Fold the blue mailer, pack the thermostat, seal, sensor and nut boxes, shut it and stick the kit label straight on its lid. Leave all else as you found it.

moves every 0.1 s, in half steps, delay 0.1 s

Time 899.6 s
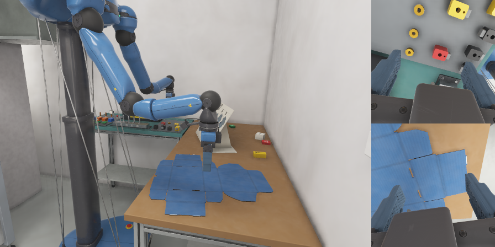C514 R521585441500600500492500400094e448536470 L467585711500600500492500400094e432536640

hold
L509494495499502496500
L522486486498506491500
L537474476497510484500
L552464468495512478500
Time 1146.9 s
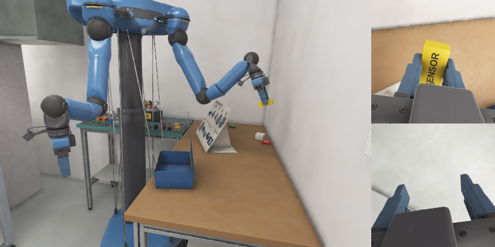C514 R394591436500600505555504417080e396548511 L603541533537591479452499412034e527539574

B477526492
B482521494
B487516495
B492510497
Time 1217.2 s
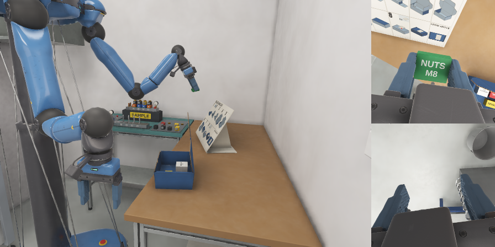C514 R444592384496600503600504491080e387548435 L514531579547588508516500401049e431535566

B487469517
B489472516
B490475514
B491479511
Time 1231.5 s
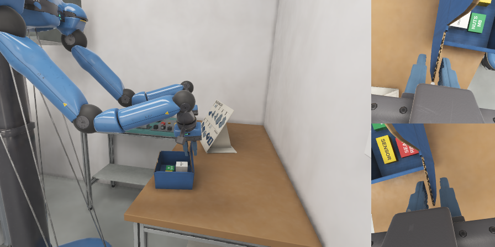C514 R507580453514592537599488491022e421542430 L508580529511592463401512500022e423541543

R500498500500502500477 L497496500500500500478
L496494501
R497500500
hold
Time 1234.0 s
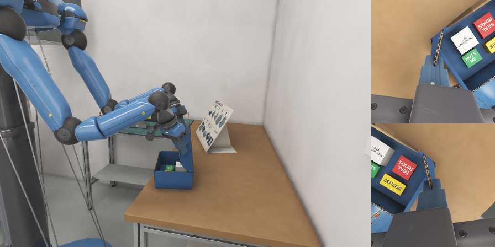C514 R500581457539589524564492424002e402554434 L500580525538589474432508427002e402555539

R494502511503528500500 L492502491497468503500
R495502510504530502500 L494502490497470503500
R495502510504530502500 L492502488497470503500
R495502510503528500500 L492500488496470501500
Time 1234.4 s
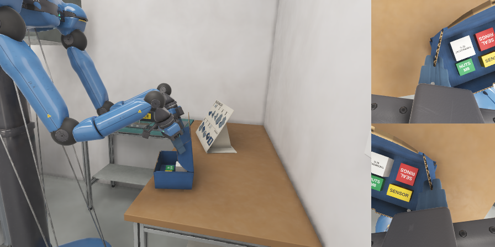C514 R498581459544588517545495411002e399556436 L498581523544588482451506413002e398557536

R495502510503528500500 L494500487496470501500
R496502511503530500500 L495498485496470501500
R496502511503530500500 L495498485496470501500
R499502511503528500500 L497498487496470501500
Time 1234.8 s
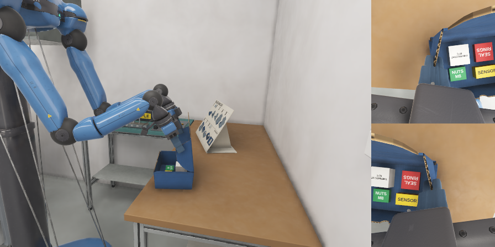C514 R497581462547588509524497403002e397556438 L497581521547587490474504404002e395558534

R499502511503528500500 L498500486494470502500
R499500511504528499500 L498500486496470501500
R500500513504528499500 L498500486496470501500
R502500511503528500500 L500500487496470501500
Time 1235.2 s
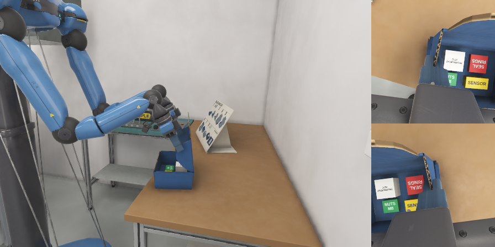C514 R497581464548587501502500400002e397556440 L496581518549587500498501400002e394558532

R501500510503528500500 L501500486496470501500
R501500510503528500500 L502500487496470501500
R501500510503528500500 L501500489496472501500
R502500506503518500500 L500500494496484501500
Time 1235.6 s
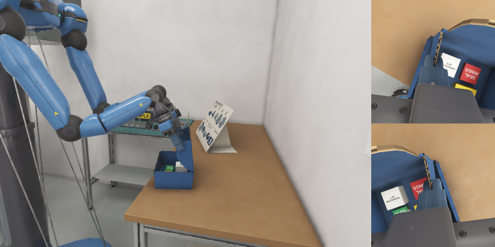C514 R497581466547588492479502402002e398555443 L497581515548587509522498402002e396557529

L499500498498496501500
hold
hold
hold
R494504500500500494505 L494502500499500496505
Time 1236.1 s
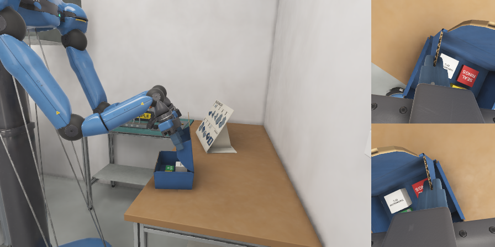C514 R498581467547588491475503403002e399554444 L497581515547588510526497403002e396557528

R489508499500500487500 L490506501499500490500
R484510500500500482500 L486510499498498483500
R480512501500500479500 L484512500500498479500
R480514501500500476500 L482514500499500477500
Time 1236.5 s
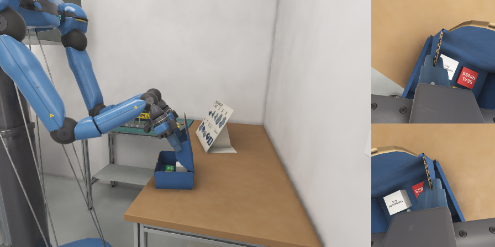C514 R495583467557582490475506403002e393557442 L495583515557582510526494403002e390559530

R482514500500500476500 L482514500499500477500
R482516500500500476500 L482516500499500477500
R483518502500500476500 L484516500500500476500
R484518500500500476500 L484516500500500476500
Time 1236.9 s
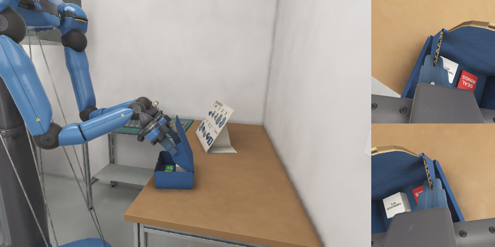C514 R491586467571570490477510403002e381561438 L491586515571570510524490403002e377562533

R483518499502500477500 L484516500499500477500
R484520500502500477500 L486518499499500477500
R486520499500502476500 L487520500500500476500
R486520499500502476500 L486520502500500476500
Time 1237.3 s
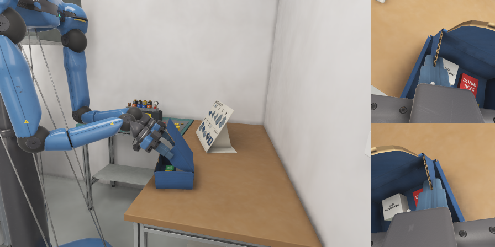C514 R488590467583555490479514403002e371563434 L488590515582556510521485403002e366563536

R486522499500500476500 L486520502500498476500
R489522499502500475500 L489520502500498476500
R492522497502500475500 L490520503500500476500
R493522498500500476500 L490520503500500476500
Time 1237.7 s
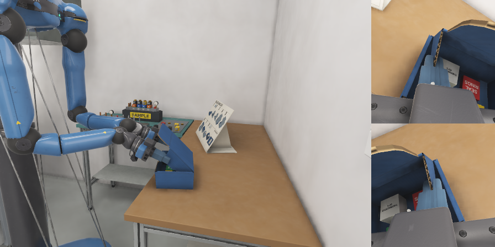C514 R485594467592539491482518403002e364563430 L485594515591539510518482403002e359563539

R493522498502502477500 L493520501499498477500
R495522497501502480500 L496516501497498481500
R497518500501500486500 L497512500498500486500
R500510500502502493500 L498506501499500493500
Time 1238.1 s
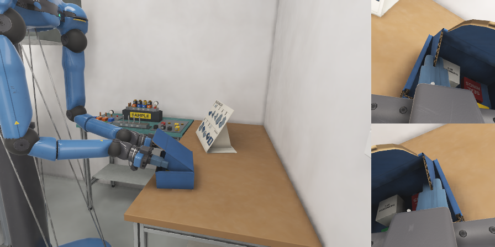C514 R484599467597523491486521403002e363563430 L484599515597524510515480403002e356563540

R500504500502502499500 L500502500499500498500
hold
L500498500
L500498500500500500518
L498498501503502500500
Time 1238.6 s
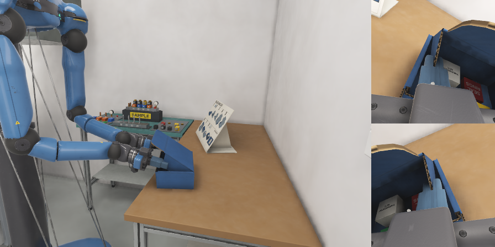C514 R484599467597521491486521403002e363563430 L483599515597522510515479403002e357563540

L500498503506506500520
L500498506513510500500
L499498508518512500500
L499498508520512501500
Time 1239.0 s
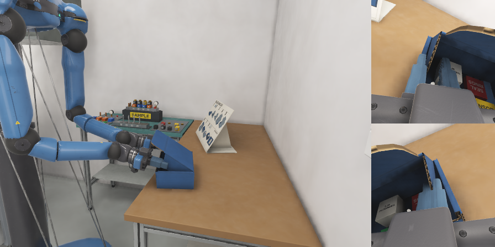C514 R484599467597521491486521403002e363563430 L483599516598521507510486401022e355563541

L495496504517512501500
L477492504510508502500
L463488506504504505503
L469480516505500509500
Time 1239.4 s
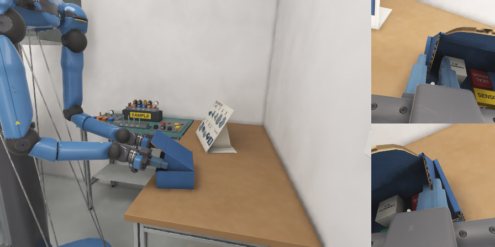C514 R484599467597521491486521403002e363563430 L480598518597522502503497400022e351562541

L481470527507496515496
L492478536511498519500
L500494543512502524495
L503502543512508524500
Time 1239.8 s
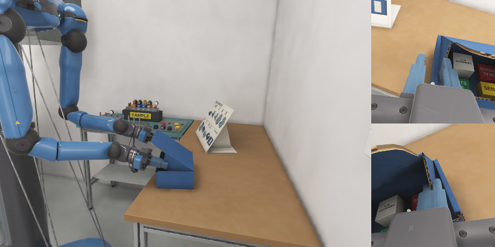C514 R484599467597521491486521403002e363563430 L476593524594534505504504400025e345561543

L499500535511514519495
L496498530513520515496
L495496525513524512500
L494498518513526510500
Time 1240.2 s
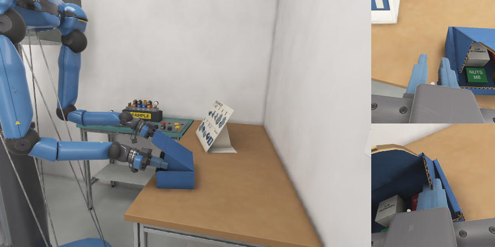C514 R484599467597521491486521403002e363563430 L476593532588546497490512401015e344561539

L489510509515526514500
L487522503514522519496
L493524498511520522500
L502518493510520523500
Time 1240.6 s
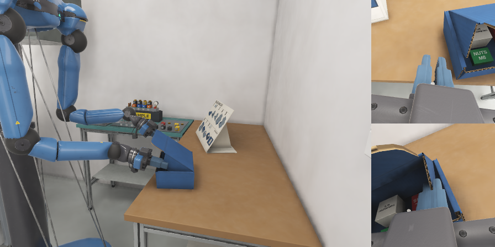C514 R484599467597521491486521403002e363563430 L474596534581557487471520406010e346562536

L509506489507522523500
L513498491504522523500
L516490491504522523500
L520484493504524523497
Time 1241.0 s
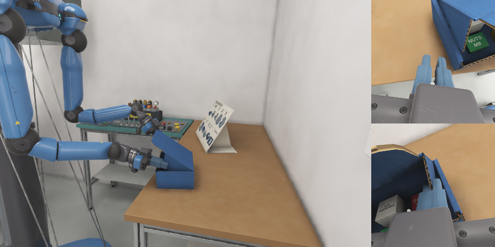C514 R484599467597521491486521403002e363563430 L476597532567571478453517414010e355563536

L523472496505524522500
L524462500506526519500
L525454502506528516497
L530448504509528513500
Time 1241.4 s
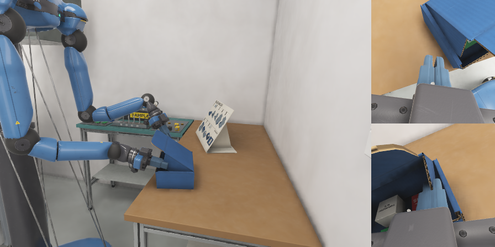C514 R484599467597521491486521403002e363563430 L481590532550581469434512425000e372563538

L532448504511528506500
L535452501513528500500
L533462493513528500500
L530476482513530500500
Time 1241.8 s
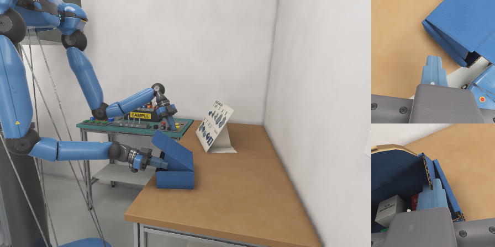C514 R484599467597521491486521403002e363563430 L488579532540585467420516443000e389560541

L524486476511530501500
L521492469510530502500
L520498465510530502500
L517504462510530505500
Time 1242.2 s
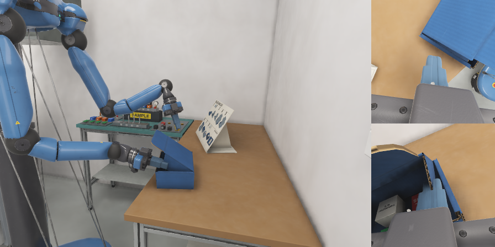C514 R484599467597521491486521403002e363563430 L493577526531589466408519464000e400556541

L516508457509530508500
L515514453508530509500
R502502499 L513520444508528512500
L509524437510526515500
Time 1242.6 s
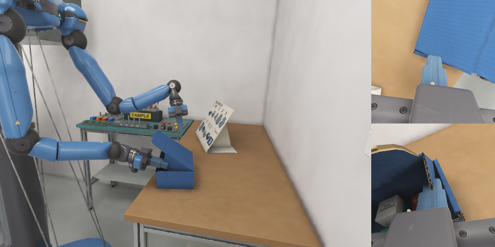C514 R484599467597521491486521403002e363563430 L497579516518592466402514488000e409551537

L506538434513518518500
L505552438511508519500
L500554457509502513500
L496546480
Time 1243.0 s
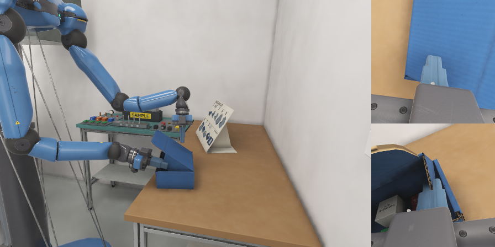C514 R484600467597521491486521403002e363563430 L498589503501596473400501500000e418545530

L496528495501500502500
hold
hold
R499500498497498503519
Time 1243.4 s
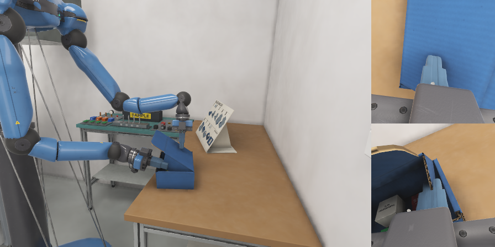C514 R484600467597521491486521403002e364563430 L497593501499597474400499500000e419544529

R499500496494494502520
R498500494491492502500
R496500493486490502500
R492498491486490502500
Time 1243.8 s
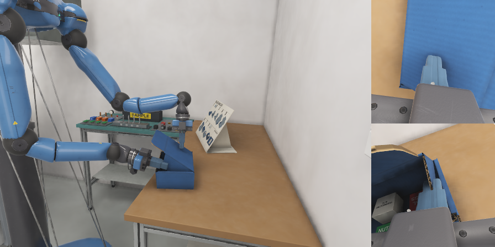C514 R484600466597521494491515402006e362563429 L497593501499597474400499500000e419544529

R488494495487490500510
R472492498492494499500
R459490501493496501500
R457488503484492503500
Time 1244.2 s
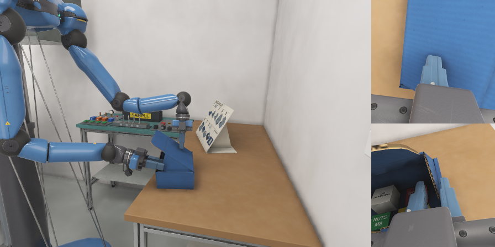C514 R479598465598522498497506400023e358563426 L497593501499597474400499500000e419544529

R461486504476488505503
R466484506470486505500
R469482510470486505500
R471480512468488506500
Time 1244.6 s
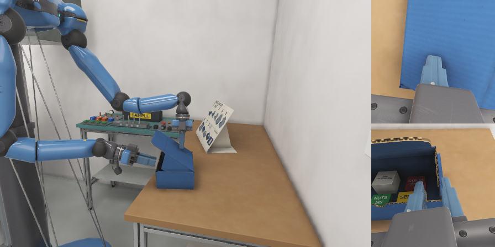C514 R470595466597525502506487401026e350562421 L497593501500597474400500500000e419544529

R472478514468486506503
R475478517468486506500
R476480518468486506500
R479478521468486506500
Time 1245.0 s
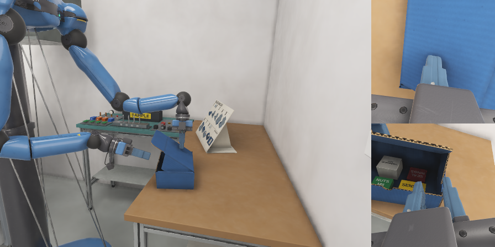C514 R464590469595531505517464408029e347561417 L497593501500597474400500500000e419544529

R480476523470486505503
R483476523470486505500
R486476523468486506500
R490474522468486506500
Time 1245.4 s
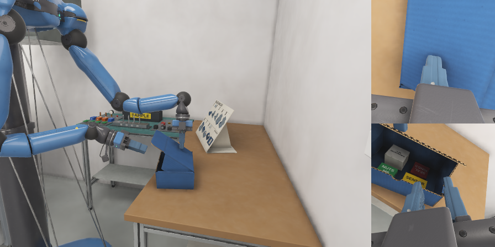C514 R460585474593537508528445421032e347561415 L497593501500597474400500500000e419544529

R494474524468486506503
R494474526468486506500
R494476526468486506500
R498480525470486508500
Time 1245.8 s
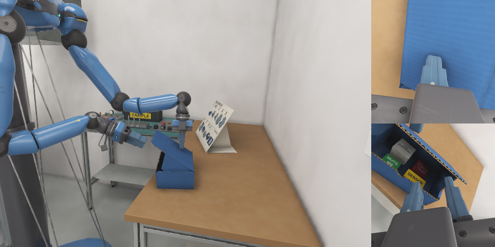C514 R458580480590543508539430441035e350562416 L497593501500597474400500500000e419544529

R501480523471486506500
R503482521470486505500
R504484520468486506504
R509484519468488506500
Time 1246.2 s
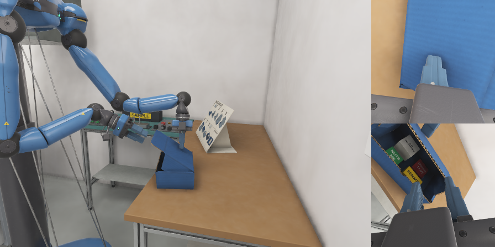C514 R458576485587549506548420463035e355563421 L497593501500597474400500500000e419544529

R512484516468488506505
R512488514468486506500
R513490512471486506500
R513492510476490505500
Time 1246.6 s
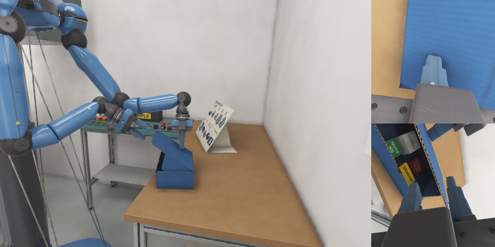C514 R460573488584554503554417488040e361563427 L497593501499597474400499500000e419544529

R511496504483492504500
R507498502491496502500
hold
hold
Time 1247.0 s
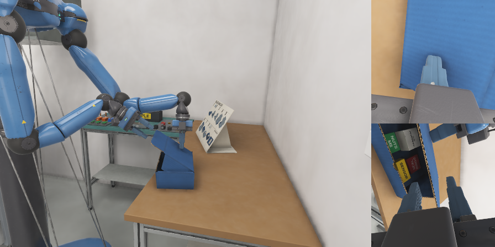C514 R462572489582557501557418500040e364563431 L497593501499597474400499500000e419544529

R500500500
R501502502500500500497
R508508501
R518514503499500498490
R531524502
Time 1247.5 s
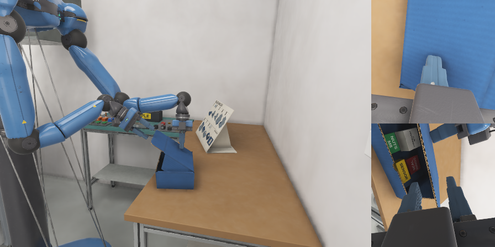C514 R463573489582557500557418500040e364563431 L497593501500597474400500500000e419544529

R540532500502500499486
R543532500
R544528502500500500495
R535522501
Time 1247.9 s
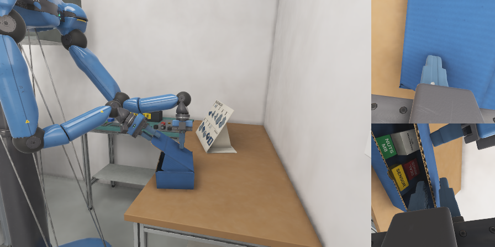C514 R472579490583556501556417500016e367563434 L497593501499597474400499500000e419544529

R524516500
R513508500
hold
hold
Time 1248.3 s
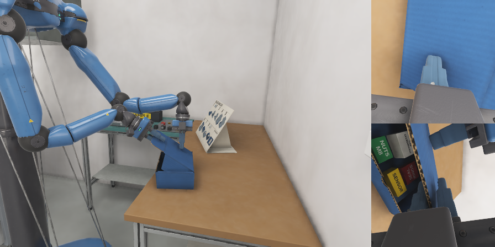C514 R477582490583556500556417500016e370563436 L497593501499597474400499500000e419544529

R498500501500498500484
hold
R500500500500500500500
hold
hold
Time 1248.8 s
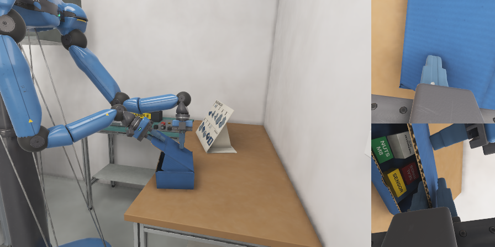C514 R477582490583556501556417500009e370563436 L497593501499597474400499500000e419544529

hold
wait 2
R500502500500500494500
R500502500500500487500
R500502500500500482500
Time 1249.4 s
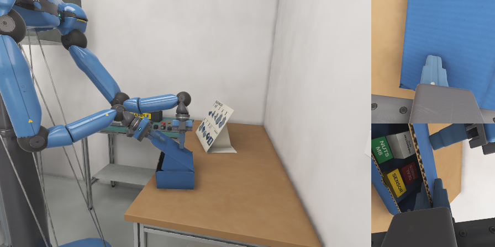C514 R476582490584554501554416500006e369563435 L497594501499597474400499500000e419544529

R500502500500500479500
R500502500500500476500
R500502500501500473500
R499502498501502470500
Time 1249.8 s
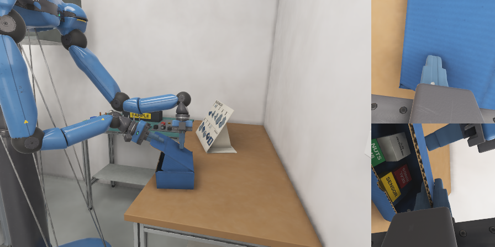C514 R476583490591541501541409500006e366563433 L497594501500597474400500500000e419544529

R499504498499502469500
R499504498500500466500
R499504498500500466500
R499502498501502467500
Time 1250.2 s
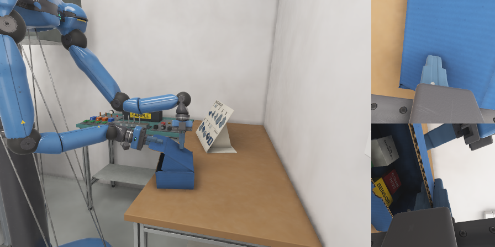C514 R476584490598519501519402500006e364563431 L497594501500597474400499500000e419544529

R502502499501502467500
R502502499500502466500
R502504499500502466500
R502504499501502467500
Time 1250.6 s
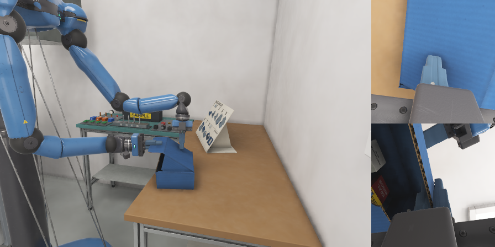C514 R476585490600495501495400500006e366563433 L497594501500597474400500500000e419544529

R503502500501502467500
R504502499499502469500
R504502499499500472500
R504500499502500475500
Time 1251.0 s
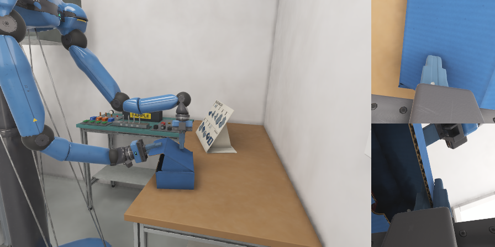C514 R476586490596471501471404500006e372562439 L497594501500597474400500500000e419544529

R503500500500502476500
R503500500501502480500
R503500500501502486500
R503498500501502492500
